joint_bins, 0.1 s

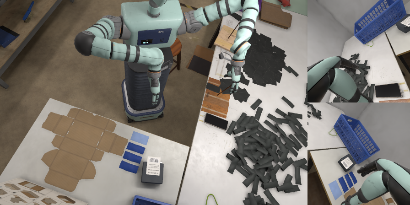R joints 124 54 -93 119 -128 95 -107, 448 -66 1121, -2 0 -100, 99 -16 -2, 71, tips 13 0 106, 18 82 106, 3 84 106. L joints -2 128 12 119 112 -52 58, 446 343 1125, 0 0 -100, -100 0 0, 81, tips 13 10 103, 18 -89 104, 3 -90 105. Torso joints 264. Base. Camera 861 -240 1992, -39 17 -91, 20 98 10

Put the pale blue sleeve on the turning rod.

120 124 122 122 120 126 136 214 128 129 128 128 126 128 128 126 128 128 128 128 128 128 128 128 255 128 128 128 128 128 128 128 128 128 128 128 128 128
